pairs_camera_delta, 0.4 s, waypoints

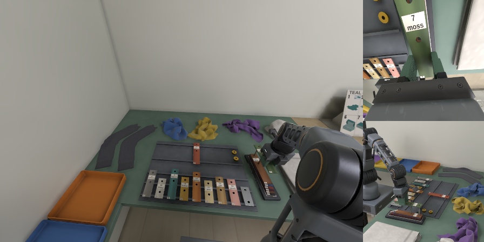R 390 183 610, 0 73 69, 100 1 -1, 35. Base. Camera 628, 0 -80 -60

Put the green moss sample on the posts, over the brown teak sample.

position x=+1 y=+5 z=+3 grip=-6 | base forward=+0 left=+0 turn_left=+0.0
